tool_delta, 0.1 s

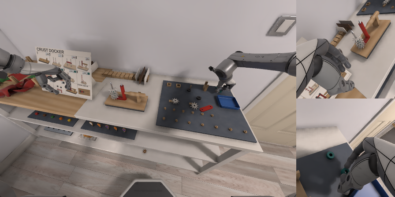R 508 502 557, 0 100 0, 95 0 31, 6, tips 17 35 122, 18 67 123, 7 48 72, -11 45 65. L -404 324 376, 0 100 0, -63 0 -78, 30, tips 15 -28 135, 26 -74 136, 7 -74 135, -11 -44 71. Base. Head 0 46. Camera 528, 0 72 70, 100 0 0

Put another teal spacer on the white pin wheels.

R500501497500500500497t500503499i500497499m500500500r500500500 L500500500500500500499t500500500r500500500 B500500500 E500500
